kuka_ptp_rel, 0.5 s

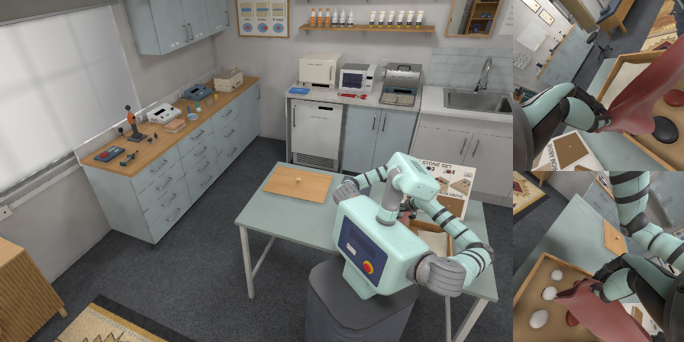R joints 76 9 -62 94 101 -79 9, 331 186 200, 0 0 -100, -28 96 0, 2, tips 13 37 102, 18 51 106, 3 52 104. L joints 43 47 -14 93 118 -109 -7, 518 240 200, -1 1 -100, -27 96 1, 2, tips 15 -28 105, 18 -44 106, 3 -41 104. Torso joints 291. Base. Camera -678 -562 1296, 31 76 -57, 91 -42 -6

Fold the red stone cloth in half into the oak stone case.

R: PTP_REL {A1 -0.71, A2 1.04, A3 0.50, A4 0.23, A5 0.67, A6 -0.04, A7 -1.18}
R: GRIP(0.0)
L: PTP_REL {A1 1.28, A2 -0.96, A3 -0.97, A4 -1.28, A5 -0.79, A6 -0.11, A7 0.26}
L: GRIP(0.0)
SET_base({forward -0.7, left 0.7, turn_left 0.07})
